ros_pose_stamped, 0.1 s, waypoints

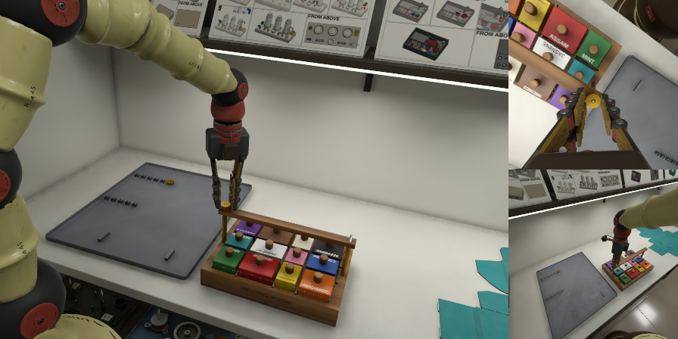R 511 74 1039, 1 0 -100, -87 50 -1, 23. Base. Camera -55 -549 1545, 65 61 -45, 71 -70 6
pose: {position: {x: 0.5110, y: 0.0737, z: 1.0387}, orientation: {x: -0.501, y: 0.866, z: -0.002, w: 0.004}}
gripper: {position: 0.0234}
base: {forward: 0.0000, left: 0.0000, turn_left: 0.000}

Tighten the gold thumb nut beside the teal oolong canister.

pose: {position: {x: 0.5114, y: 0.0737, z: 1.0385}, orientation: {x: -0.371, y: 0.928, z: -0.002, w: 0.004}}
gripper: {position: 0.0000}
base: {forward: 0.0001, left: 0.0000, turn_left: 0.000}
